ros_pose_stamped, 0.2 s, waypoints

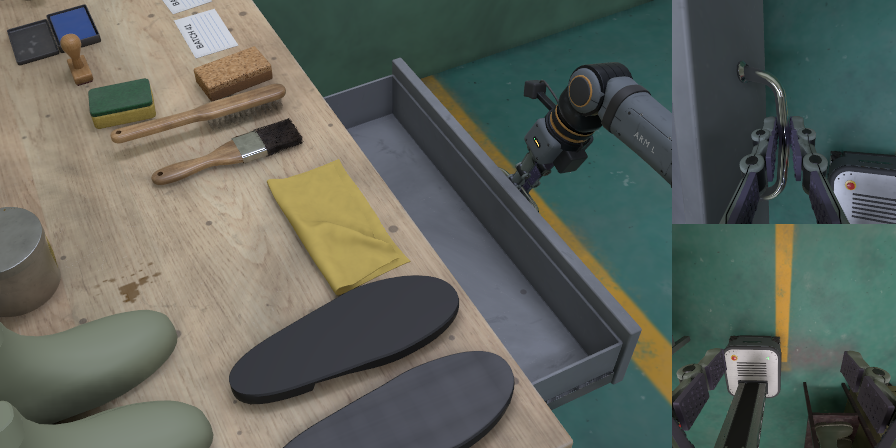R 641 -217 1015, 0 0 -100, 0 -100 0, 106. L 526 274 801, 29 24 -93, 1 -97 -25, 12. Camera -184 854 1694, 63 -24 -74, -41 -91 -6
right_pose: {position: {x: 0.6406, y: -0.2167, z: 1.0151}, orientation: {x: 1.000, y: 0.000, z: -0.001, w: 0.000}}
right_gripper: {position: 0.1059}
left_pose: {position: {x: 0.5259, y: 0.2741, z: 0.8009}, orientation: {x: -0.981, y: 0.014, z: -0.144, w: 0.125}}
left_gripper: {position: 0.0118}

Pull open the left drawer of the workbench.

right_pose: {position: {x: 0.6409, y: -0.2165, z: 1.0151}, orientation: {x: 1.000, y: 0.000, z: -0.001, w: 0.001}}
left_pose: {position: {x: 0.5255, y: 0.2497, z: 0.7988}, orientation: {x: -0.985, y: 0.016, z: -0.139, w: 0.105}}
left_gripper: {position: 0.0067}
